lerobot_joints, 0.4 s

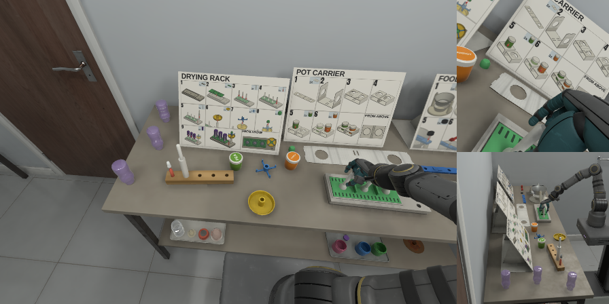R joints 97 33 62 120 11 14 -45, 437 -201 88, 9 18 -98, 99 -14 6, 25, tips 13 13 105, 13 66 106, 6 37 63. Torso joints 532. Base. Head 5 50. Camera 16 165 680, 64 6 -77, 9 -100 0
{"j1.pos": 97.2, "j2.pos": 33.0, "j3.pos": 62.1, "j4.pos": 120.4, "j5.pos": 11.0, "j6.pos": 14.4, "j7.pos": -45.3, "grip.pos": 32, "thumb_x.pos": 12.8, "thumb_y.pos": 13.2, "thumb_z.pos": 104.6, "index_x.pos": 12.7, "index_y.pos": 65.7, "index_z.pos": 105.7, "middle_x.pos": 5.7, "middle_y.pos": 36.6, "middle_z.pos": 63.1, "t1.pos": 531.7, "forward.pos": 0.0, "left.pos": 0.0, "turn_left.pos": 0.0, "pan.pos": 5.0, "tilt.pos": 50.0}

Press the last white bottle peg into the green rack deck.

{"j1.pos": 99.9, "j2.pos": 29.8, "j3.pos": 65.2, "j4.pos": 119.9, "j5.pos": 12.4, "j6.pos": 17.7, "j7.pos": -44.3, "grip.pos": 31, "thumb_x.pos": 12.3, "thumb_y.pos": 12.6, "thumb_z.pos": 104.0, "index_x.pos": 12.8, "index_y.pos": 65.7, "index_z.pos": 105.8, "middle_x.pos": 5.2, "middle_y.pos": 35.8, "middle_z.pos": 62.3, "t1.pos": 531.7, "forward.pos": 0.2, "left.pos": 0.1, "turn_left.pos": 0.0, "pan.pos": 5.0, "tilt.pos": 50.1}
